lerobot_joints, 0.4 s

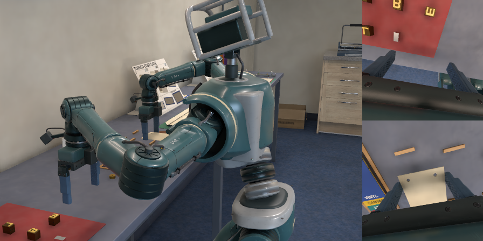R joints 113 55 -114 114 -79 82 57, 412 -241 73, -2 -1 -100, -2 -100 1, 89. L joints 119 92 -104 126 -82 102 34, 311 387 116, 0 0 -100, -2 -100 0, 109. Torso joints 334. Base. Camera -267 1193 557, 35 -90 -26, -93 -36 0
{"right_j1.pos": 113.5, "right_j2.pos": 54.6, "right_j3.pos": -114.1, "right_j4.pos": 113.9, "right_j5.pos": -79.2, "right_j6.pos": 81.7, "right_j7.pos": 56.7, "right_grip.pos": 81, "left_j1.pos": 118.7, "left_j2.pos": 92.0, "left_j3.pos": -104.1, "left_j4.pos": 126.3, "left_j5.pos": -82.3, "left_j6.pos": 102.1, "left_j7.pos": 33.8, "left_grip.pos": 99, "t1.pos": 334.4, "forward.pos": 0.0, "left.pos": 0.0, "turn_left.pos": 0.0}

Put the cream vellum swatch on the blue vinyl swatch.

{"right_j1.pos": 108.4, "right_j2.pos": 35.3, "right_j3.pos": -109.4, "right_j4.pos": 104.2, "right_j5.pos": -76.7, "right_j6.pos": 79.0, "right_j7.pos": 65.2, "right_grip.pos": 70, "left_j1.pos": 118.6, "left_j2.pos": 92.1, "left_j3.pos": -104.1, "left_j4.pos": 126.2, "left_j5.pos": -82.3, "left_j6.pos": 102.1, "left_j7.pos": 33.8, "left_grip.pos": 99, "t1.pos": 334.4, "forward.pos": -0.1, "left.pos": -0.1, "turn_left.pos": 0.0}
